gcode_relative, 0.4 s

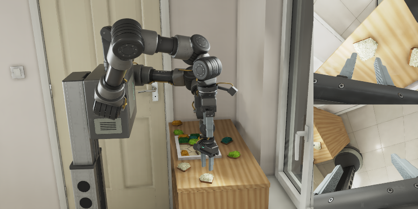R 449 -448 433, 0 0 -100, 0 -100 0, 110. L 478 -48 76, 0 0 -100, -60 80 1, 40. Base. Camera 344 -1633 895, -6 95 -30, 100 4 -5

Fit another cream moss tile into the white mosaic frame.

T2 G91 G1 X-0.5 Y-2.9 Z-1.4 A-0.1 B-0.1 C-0.3 S39.9
